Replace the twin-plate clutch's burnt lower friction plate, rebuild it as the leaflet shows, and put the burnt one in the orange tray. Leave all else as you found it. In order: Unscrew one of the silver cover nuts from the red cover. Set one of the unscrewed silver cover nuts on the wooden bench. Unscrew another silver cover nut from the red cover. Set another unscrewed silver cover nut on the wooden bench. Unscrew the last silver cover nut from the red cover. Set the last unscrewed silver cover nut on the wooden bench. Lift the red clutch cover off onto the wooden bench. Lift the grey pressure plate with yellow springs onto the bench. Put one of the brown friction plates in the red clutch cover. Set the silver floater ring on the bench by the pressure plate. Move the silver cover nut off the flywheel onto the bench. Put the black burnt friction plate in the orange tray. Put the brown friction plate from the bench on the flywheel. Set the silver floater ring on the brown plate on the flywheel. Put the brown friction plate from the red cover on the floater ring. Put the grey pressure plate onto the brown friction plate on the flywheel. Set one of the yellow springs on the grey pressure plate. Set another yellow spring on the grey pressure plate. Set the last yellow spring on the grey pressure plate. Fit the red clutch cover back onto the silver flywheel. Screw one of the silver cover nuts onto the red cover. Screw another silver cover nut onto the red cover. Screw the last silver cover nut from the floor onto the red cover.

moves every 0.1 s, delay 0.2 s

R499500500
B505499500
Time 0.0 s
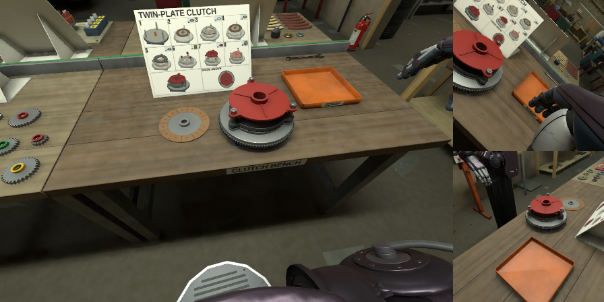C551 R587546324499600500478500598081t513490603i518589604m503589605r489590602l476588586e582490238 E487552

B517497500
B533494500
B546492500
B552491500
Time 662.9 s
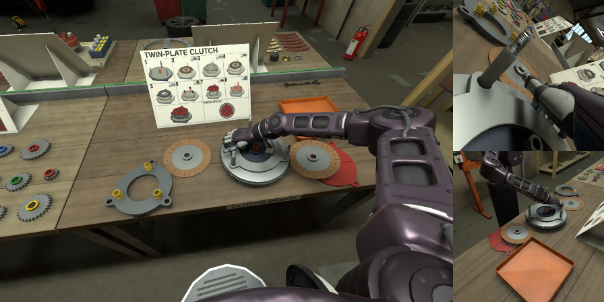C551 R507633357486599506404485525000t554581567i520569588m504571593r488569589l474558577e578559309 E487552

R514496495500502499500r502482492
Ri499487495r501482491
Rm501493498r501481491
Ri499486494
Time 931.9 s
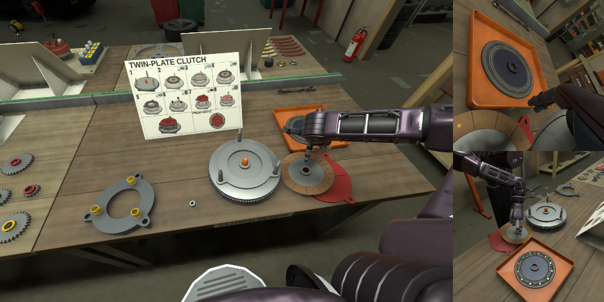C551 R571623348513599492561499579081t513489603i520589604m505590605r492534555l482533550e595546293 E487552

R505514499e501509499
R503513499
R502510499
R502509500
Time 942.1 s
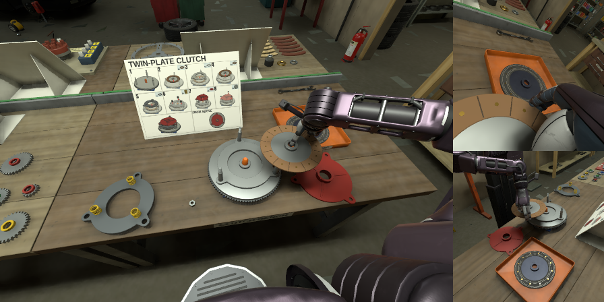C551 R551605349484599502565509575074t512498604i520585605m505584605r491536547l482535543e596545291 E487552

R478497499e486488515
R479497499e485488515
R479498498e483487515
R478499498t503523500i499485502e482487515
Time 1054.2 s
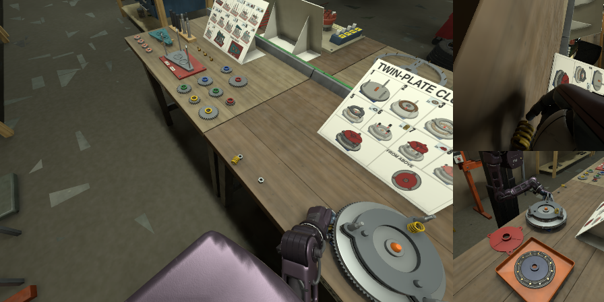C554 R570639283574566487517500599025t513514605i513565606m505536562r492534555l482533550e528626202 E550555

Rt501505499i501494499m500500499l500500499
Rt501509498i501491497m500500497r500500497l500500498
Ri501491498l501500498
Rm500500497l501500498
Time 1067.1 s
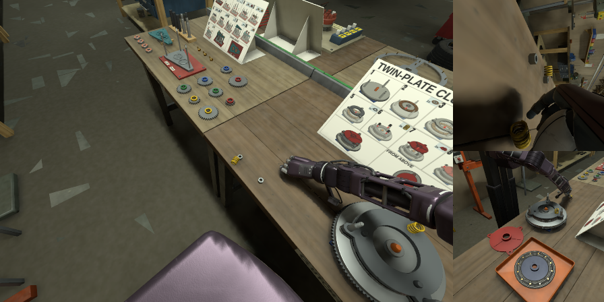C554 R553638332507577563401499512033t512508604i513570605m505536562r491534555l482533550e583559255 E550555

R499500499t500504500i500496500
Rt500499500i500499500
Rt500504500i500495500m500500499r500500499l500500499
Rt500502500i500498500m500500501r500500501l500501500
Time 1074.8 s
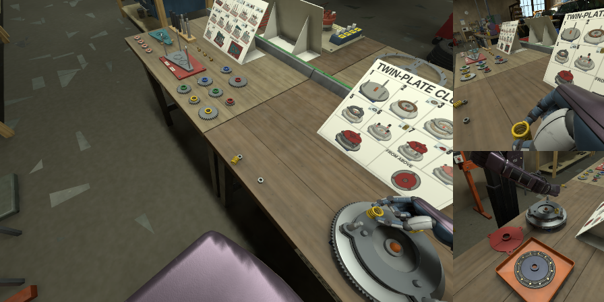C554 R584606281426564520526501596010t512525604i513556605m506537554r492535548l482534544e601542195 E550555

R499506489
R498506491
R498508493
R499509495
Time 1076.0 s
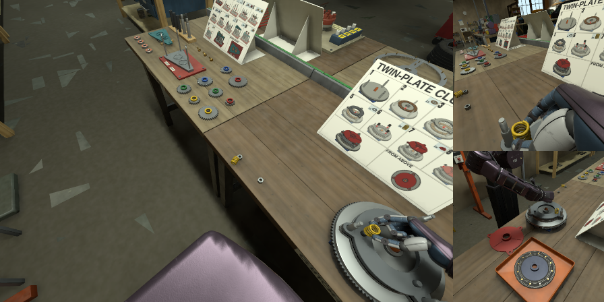C554 R584614274426564520527501596010t514525604i513556605m506537554r492535548l482534544e601547191 E550555

hold
R499500500501500500500
R499501500
R500503500502500499500
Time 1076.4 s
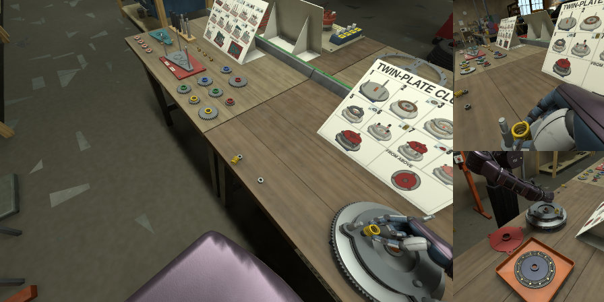C554 R584614274426564520527501596010t512525604i513556605m506537554r492535548l482534544e601547191 E550555

R500504500503500499500
R499505500504501499500
R499504501503501499500t502506499
R499503500502500499500
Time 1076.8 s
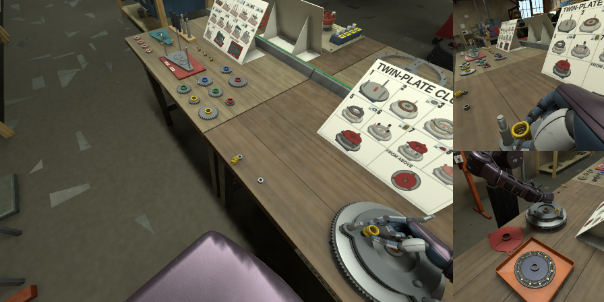C554 R584615274427564523527497596010t512525604i513556605m506537554r492535548l482534544e600550189 E550555

R499501501502500499500
hold
R499500500
hold
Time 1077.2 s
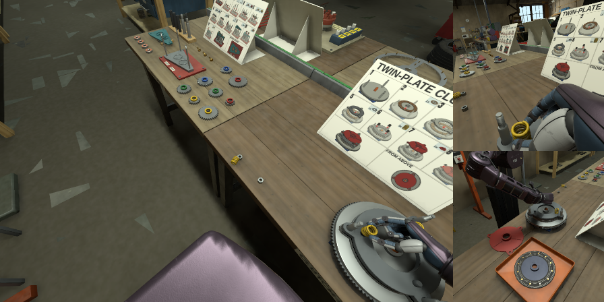C554 R584616274428564525527494596010t513525605i513556605m506537554r492535548l482534544e600552189 E550555

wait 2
R499501500
R499502499
R499503500
R499503500
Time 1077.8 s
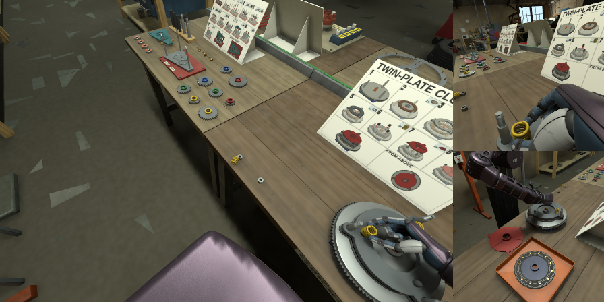C554 R584617274428564525527494596010t513525605i513556605m506537554r492535548l482534544e600552188 E550555

R498504501
R498503500
R498503500t500506498
R499502500
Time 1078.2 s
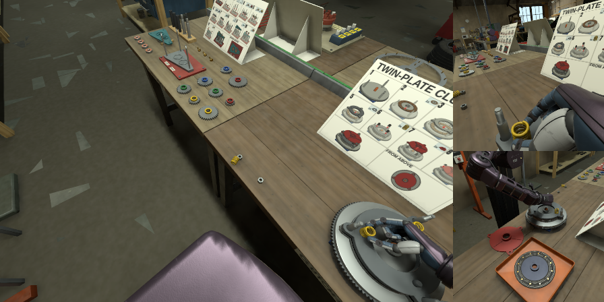C554 R584618274427564525527494596010t513525605i513556605m506537554r492535548l482534544e600553189 E550555

hold
R499500500
hold
hold
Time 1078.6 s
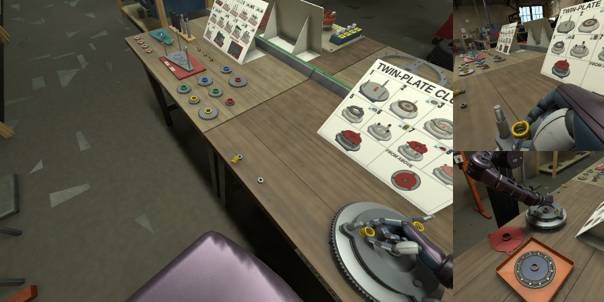C554 R584619274428564525527494596010t513525604i513556605m506537554r492535548l482534544e600554189 E550555

Rt500503499i500497499
R498500501t500499500i500499500
Rt500498500i500502500
Rt500496500i500504500
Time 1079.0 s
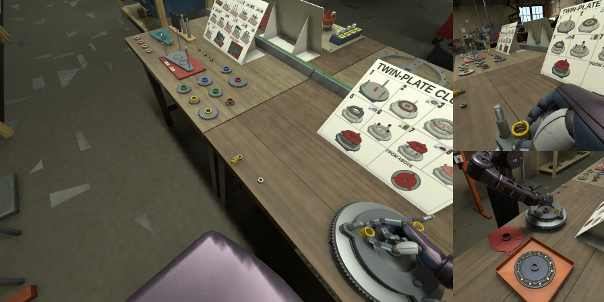C554 R584619274428564525527494596010t513524604i513556605m506537554r492535548l482534544e600554189 E550555

R499500500t500491500i500509500m500500502r500500502l500500501
Ri500507500m500499504r500499504l500500502
Ri500504500m500499506l500500503
Rr500500503
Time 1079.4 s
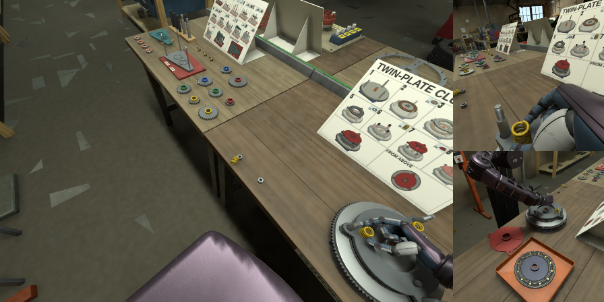C554 R584619274428564525527494596020t513518604i513563605m506537555r492535549l482534545e600554189 E550555

Rm500500504r500500502l500500502
hold
Rr500499502l500499502
hold
hold
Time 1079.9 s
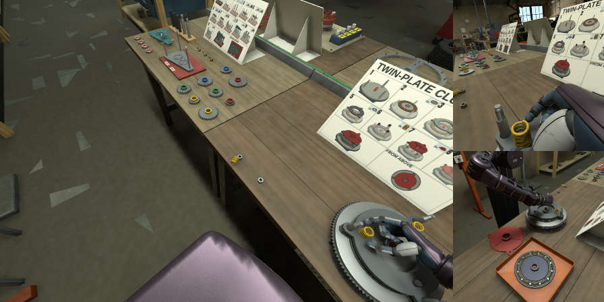C554 R584619274428564525527494596024t513514604i513565605m506536562r492534554l482533549e600554189 E550555

R499487501r500500501
R499474502
R497469506500499498500
R494470510501498497500
R491476513502496495500
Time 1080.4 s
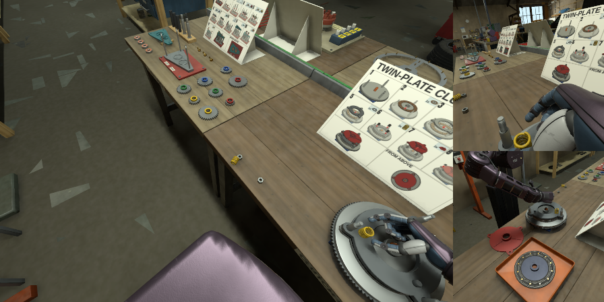C554 R584613275428565525527494596024t513514604i513565605m506536562r492534556l482533550e600551188 E550555

R490482514502494492500
R490488514502494490500
R489492515503494489500
R489495515504493489500
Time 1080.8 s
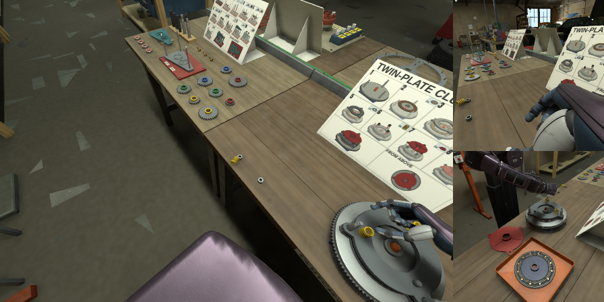C554 R581604280432570522520489597024t513514604i513565605m506536562r492534556l482533550e601543191 E550555

R489497515505493488500
R489498515505493488500
R489499515505493488500
R489500515505494487500
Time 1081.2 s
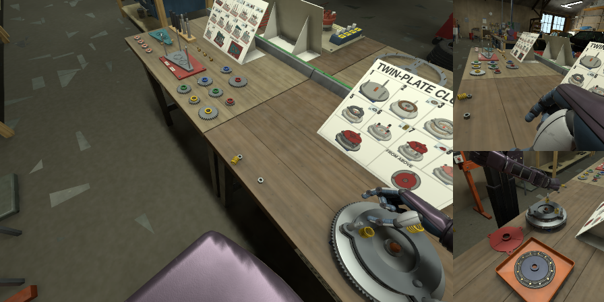C554 R577603286444581520507481598024t513514604i513565605m506536562r492534556l482533550e601539198 E550555

R488501515506494487500
R487501515506493487500
R487501516506493488500
R486500519506494487500
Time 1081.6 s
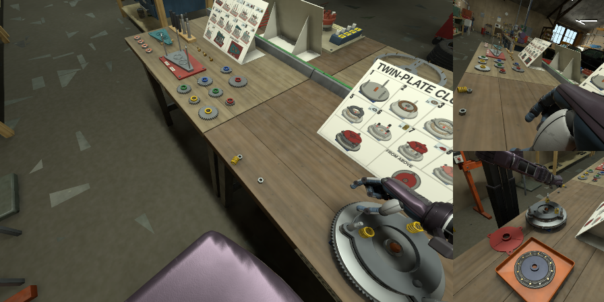C554 R573603292457588522494473596024t513514604i513565605m506536562r492534556l482533550e602538204 E550555

R485501520505494487500
R484501521505494487500
R484502521506494488500
R483502521507493488500
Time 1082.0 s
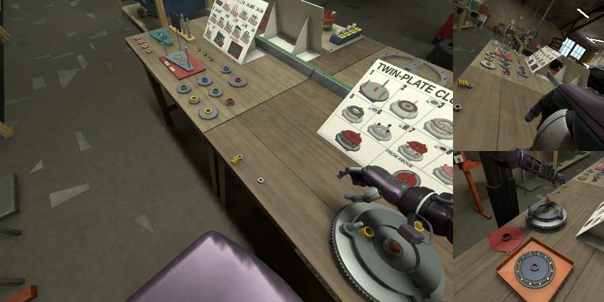C554 R569604301472593525480469593024t513514604i513565605m506536562r492534556l482533550e601536214 E550555

R483502521507494488500
R481502521507494488500
R479503520507494488500
R478505520508494488500
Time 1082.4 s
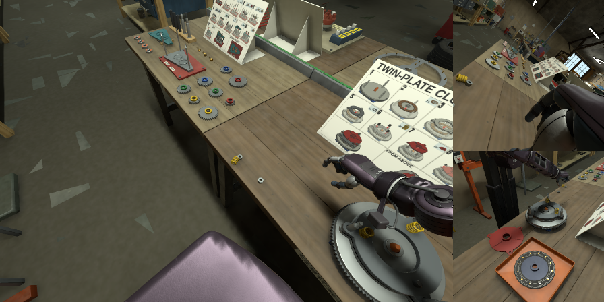C554 R564605309484594531467465588024t513514604i513565605m506536562r492534556l482533550e599536222 E550555

R477505518508494488500
R475506517508495489500e486497531
R473506516508495489500e484496532
R472507514508496489500e484500530
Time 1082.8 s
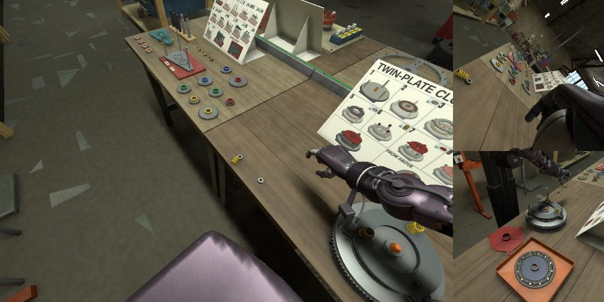C554 R554607318498591541452463580024t513514604i513565605m506536562r492534556l482533550e594535236 E550555

R472508511507496488500e486506526
R471510510507496488500e486511525
R470510510507496488500e485514525
R471510510507496489500e484515524
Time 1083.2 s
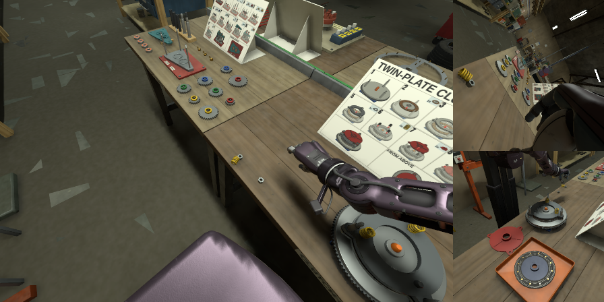C554 R544610323510586551442463572024t513514604i513565605m506536562r492534556l482533550e589536248 E550555

R472509511506496489500e484516522
R472509511506496489500e484517521
R472509511506497489500e482518521
R472509511505498489500e481520520
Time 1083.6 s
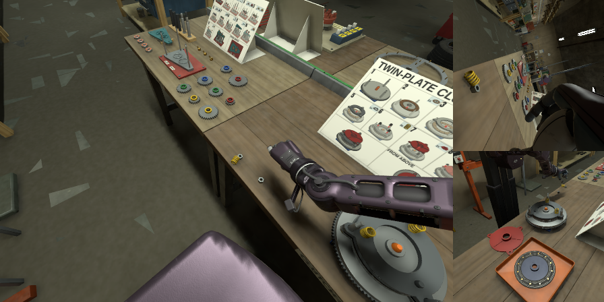C554 R534613328518579558433467567024t513514604i513565605m506536562r492534556l482533550e584540255 E550555

R470509511505498489500e482524517
R471508511505499489500e482525515
R472509510504499490500e481527513
R474509509503499490500e480524512
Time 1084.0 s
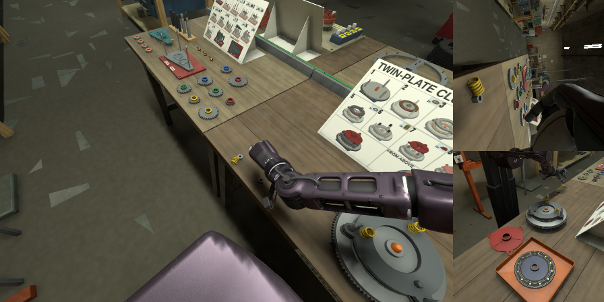C554 R523616333528571564426473562024t513514604i513565605m506536562r492534556l482533550e576549263 E550555

R475511508502499490500e478523512
R477514508501500489500e477522511
R480516507501500489500e478523509
R483518506500499490500e480523505
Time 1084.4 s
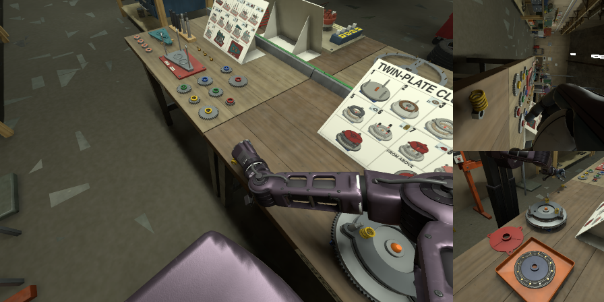C554 R512622337539563567422484561024t513514604i513565605m506536562r492534556l482533550e566562270 E550555

R485519504499499491500e482524503
R487519503499500491500e482523501
R489519502499500492500e484523500
R493511501500500494500e490514499
